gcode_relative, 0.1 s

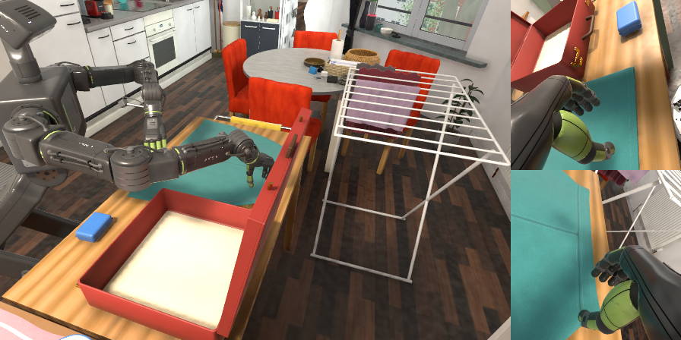R 663 -275 74, 0 0 -100, 88 47 0, 52, tips 15 13 124, 21 80 125, 4 81 125, -13 81 122, -28 83 109. L 329 -56 96, 0 0 -100, 14 99 0, 56, tips 15 -10 124, 21 -82 125, 4 -81 125, -12 -82 122, -27 -84 109. Base. Camera 378 -1062 724, 26 76 -59, 95 -31 3

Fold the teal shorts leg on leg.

T1 G91 G1 X1.7 Y-0.2 Z-3.0 A0.1 B0.0 C0.2 S51.7
T2 G91 G1 X-9.5 Y-12.5 Z-7.3 A-0.1 B0.2 C-2.4 S54.8
